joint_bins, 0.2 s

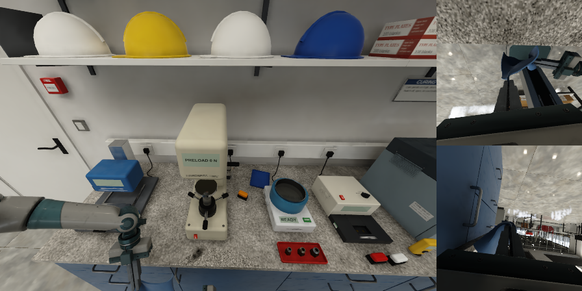R joints -1 12 -57 77 101 -33 72, 253 181 758, 0 95 -30, -100 0 0, 5. L joints 74 58 -120 119 90 -66 67, 288 312 927, -49 -9 -87, 18 -98 0, 3. Torso joints 914. Camera 142 5 1658, 83 2 -56, 3 -100 0

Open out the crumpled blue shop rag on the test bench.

128 128 128 128 128 128 128 0 128 128 128 128 128 128 128 0 128
